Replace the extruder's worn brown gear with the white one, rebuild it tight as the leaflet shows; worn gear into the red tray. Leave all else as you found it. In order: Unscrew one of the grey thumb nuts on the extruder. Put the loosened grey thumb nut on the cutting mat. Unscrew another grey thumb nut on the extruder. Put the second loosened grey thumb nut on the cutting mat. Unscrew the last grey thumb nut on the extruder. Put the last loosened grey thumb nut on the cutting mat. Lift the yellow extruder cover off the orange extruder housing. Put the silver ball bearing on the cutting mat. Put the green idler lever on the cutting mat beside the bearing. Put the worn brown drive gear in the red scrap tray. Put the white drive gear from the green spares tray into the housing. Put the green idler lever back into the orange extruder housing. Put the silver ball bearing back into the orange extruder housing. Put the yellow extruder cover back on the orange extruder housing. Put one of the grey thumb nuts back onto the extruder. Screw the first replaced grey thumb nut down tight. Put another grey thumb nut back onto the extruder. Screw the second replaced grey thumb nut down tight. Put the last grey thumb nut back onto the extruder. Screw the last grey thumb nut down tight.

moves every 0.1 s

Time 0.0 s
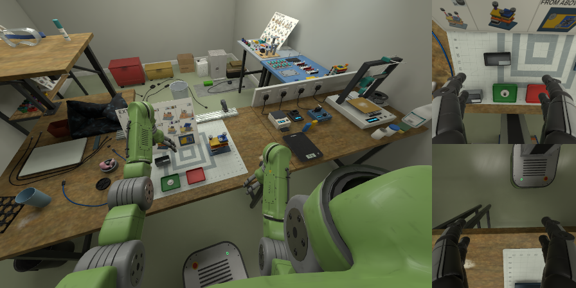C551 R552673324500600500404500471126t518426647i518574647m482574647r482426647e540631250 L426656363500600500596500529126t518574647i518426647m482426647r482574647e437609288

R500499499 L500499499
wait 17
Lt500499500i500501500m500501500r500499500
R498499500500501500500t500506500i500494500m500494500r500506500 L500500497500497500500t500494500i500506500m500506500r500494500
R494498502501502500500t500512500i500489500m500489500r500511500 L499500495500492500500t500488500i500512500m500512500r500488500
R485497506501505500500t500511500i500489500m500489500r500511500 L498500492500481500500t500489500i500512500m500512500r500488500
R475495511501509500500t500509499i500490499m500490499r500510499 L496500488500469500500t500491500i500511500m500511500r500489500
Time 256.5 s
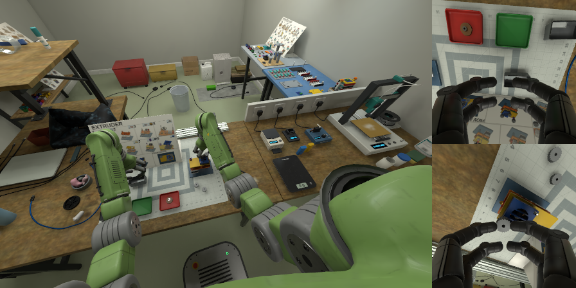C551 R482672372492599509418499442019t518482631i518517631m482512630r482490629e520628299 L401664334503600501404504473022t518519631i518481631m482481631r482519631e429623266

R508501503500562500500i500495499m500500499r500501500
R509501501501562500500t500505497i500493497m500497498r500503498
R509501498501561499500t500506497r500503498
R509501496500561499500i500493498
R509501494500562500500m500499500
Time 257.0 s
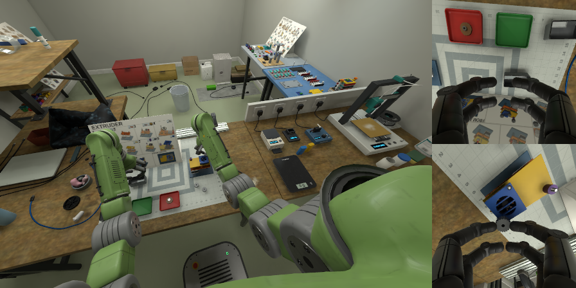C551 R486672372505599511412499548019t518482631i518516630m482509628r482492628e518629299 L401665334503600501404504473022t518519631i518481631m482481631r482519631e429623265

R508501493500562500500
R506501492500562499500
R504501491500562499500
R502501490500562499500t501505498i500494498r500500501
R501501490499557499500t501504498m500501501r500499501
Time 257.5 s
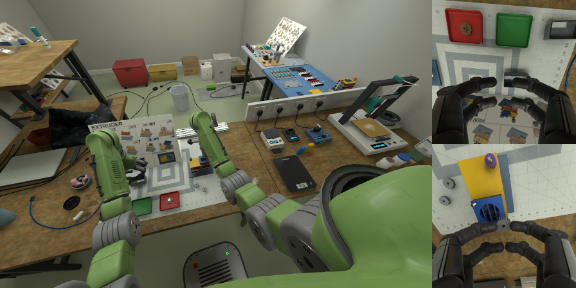C551 R489671368513599500505499600018t518483631i518517631m482509628r482492628e517628302 L401665334503600501404504473022t518519631i518481631m482481631r482519631e429623265

R501502493499536499500i500495498m500502501r500498501
R501502497500514499500t500502499i500495499r500498501
Ri500496499m500502501r500498501
R502501498500500500500t500503499i500495499m500501500
Ri500494498m500499499r500501499
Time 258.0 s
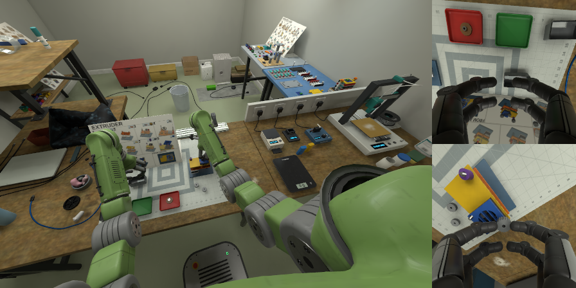C551 R488672367512599496537499593018t519483630i518517631m482511629r482490629e516628303 L401665334503600501404504473022t518519631i518481631m482481631r482519631e429623265

Rt500504499i500493498r500502499
R502502498499498499500t500503499i500495499m500499500
R502502499499493499500t500501500i500498500m500500501r500500501
R502502501500484499500t500499500i500501500m500502501r500498501
R502501503500465500500t500498500m500503500r500497501
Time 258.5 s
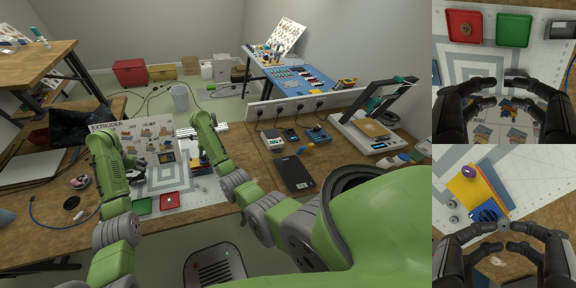C551 R489672367513599497528499596018t519483630i518517631m482511629r482491629e516628303 L401665334504600501404504473022t518519631i518481631m482481631r482519631e429623265

R502501506500448500500t500497500i500503500m500503500r500496500
R500500507500439499500t500497500i500503500m500503500r500496500
R498499507500437499500t500495500i500506500m500508500r500492500
R497498506500438500500i500504500m500508501r500491501
R496498505500439500500t500498500i500501500
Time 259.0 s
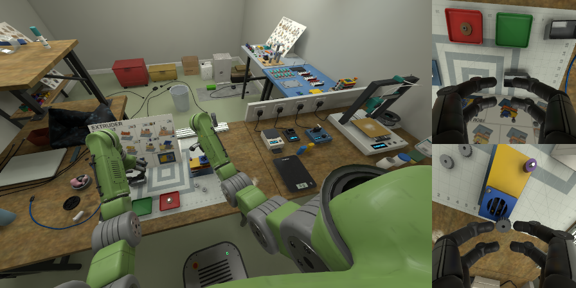C551 R488672371509599509431500573030t519477630i518523631m482518629r482483630e518629299 L401665334504600501404504473022t518519631i518481631m482481631r482519631e430623265

R494499503501439500500
R493500502500439500500t500501500m500502501r500498500
R492499500500439500500
R492500498500438500500r500499500
R493499496500438501500e504493500
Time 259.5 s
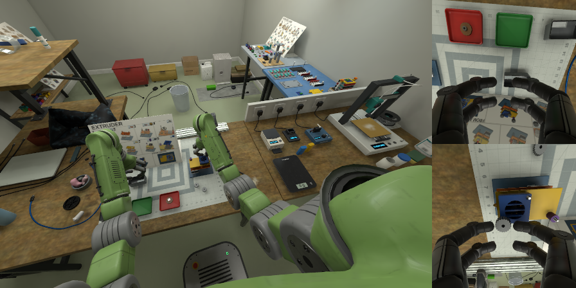C551 R483672372496599512405500470028t519478630i518522631m482522631r482479630e520629298 L401665334504600501404504473022t518519631i518481631m482481631r482519631e429623265

R494499494500438500500
R495499493500439500500
R496499492500439500500
R498499491500439501500
R500500490500438501500
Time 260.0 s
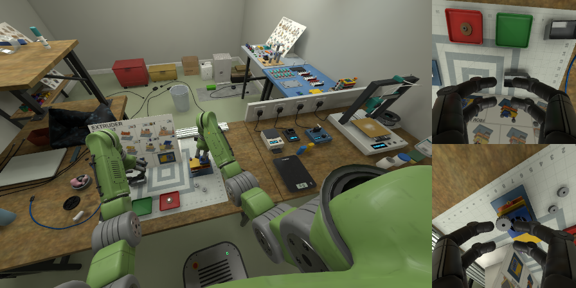C551 R480672369487599501485499401028t519478630i518522631m482522631r482478630e521625299 L401665334504600501404504473022t518519631i518481631m482481631r482519631e429623265

R502499491500438500500
R504499491500439500500
R505499492500439500500
R507499493500438500500
R508499495500438500500
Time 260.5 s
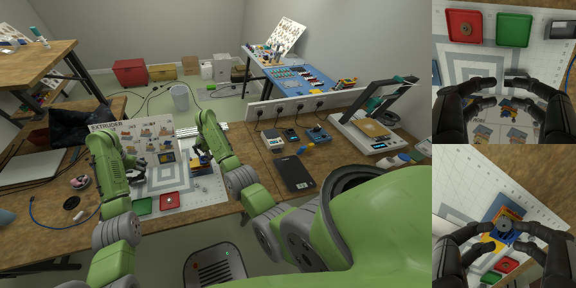C551 R482672364493599489582499443028t519478630i518522631m482522631r482478630e519618302 L401665334503600501404504473022t518519631i518481631m482481631r482519631e429623265

R509500496500439500500
R509500498500438500500
R509499500500438500500
R509499502500439500500
R508500502500443500500
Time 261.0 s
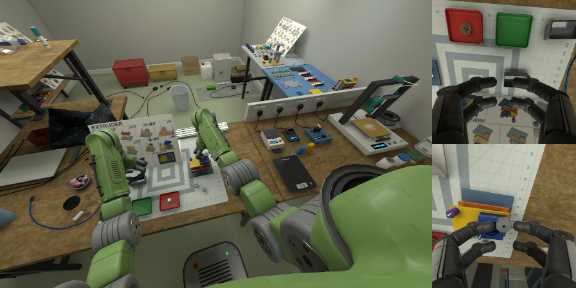C551 R487672364507599489587499549028t519478630i518522631m482522631r482478630e518610302 L401665334504600501404504473022t518519631i518481631m482481631r482519631e430623265

R505500501500463500500
R502499500500485500500
hold
hold
Rt500503500i500497500m500497500r500502500
R501499499500501500500t500505500i500495500m500495500r500505500
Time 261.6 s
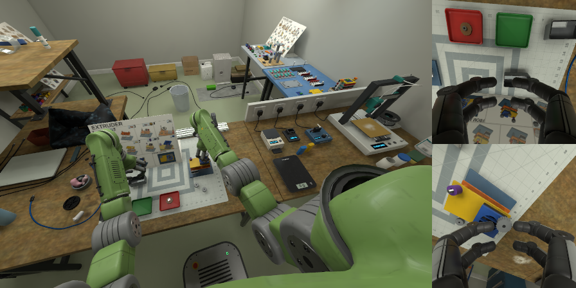C551 R488672365511599491566500575027t519479630i518522631m482522631r482478630e517609302 L401665334504600501404504473022t518519631i518481631m482481631r482519631e430623265

Ri500495500m500495500
R501500499500501500500t500503500i500495500m500495500r500505500
Rt500498500i500499500m500499500r500500501
R501500498500502501500t500501499i500496498m500497498r500503499
R500500498500507500500i500495497m500496498r500503498
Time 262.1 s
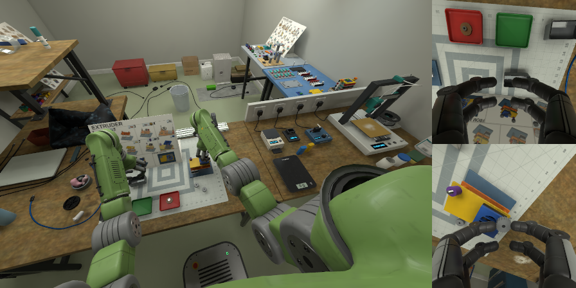C551 R488672365510599491568500574021t519481630i518518631m482516630r482483631e517609302 L401665334504600501404504473022t518519631i518481631m482481631r482519631e430623265

R499500497500515500500t500504499i500493497m500495498r500505498
R497499496500532500500
R495499495500550500500r500503499
R493500496500559500500
R492500497500561500500i500493498m500499500
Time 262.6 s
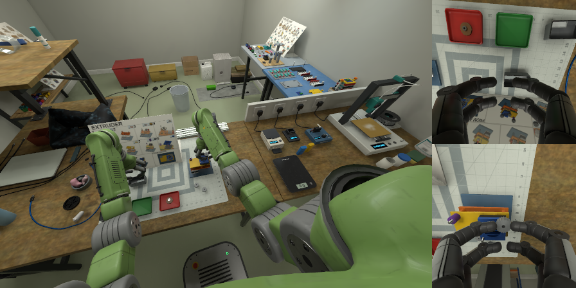C551 R485672364503599487599500516019t519482630i518517630m482511628r482489628e518612303 L401665334503600501404504473022t518519631i518481631m482481631r482519631e429623265

R492500499500562500500t500503498
R492500500500562500500
R493500502500562501500
R493500504500562501500
R495500506500561501500
